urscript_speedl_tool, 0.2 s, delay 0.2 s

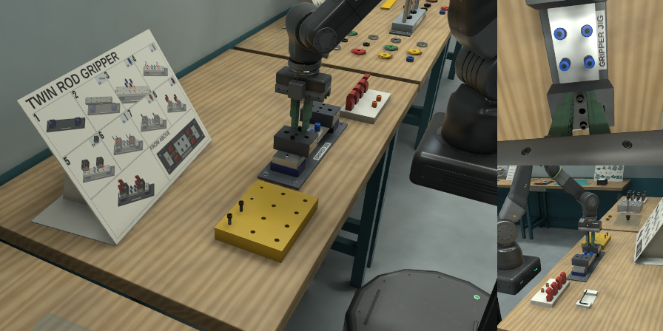R 123 519 1001, 0 100 0, 88 0 -47, 15. Base. Camera 616, 1 53 85, 100 -1 0

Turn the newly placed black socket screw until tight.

speedl(in_tool([0.000, 0.005, -0.003, -0.02, 0.01, -2.24]), a=5)
rq_move(221)
set_base([0.000, 0.000, 0.00])
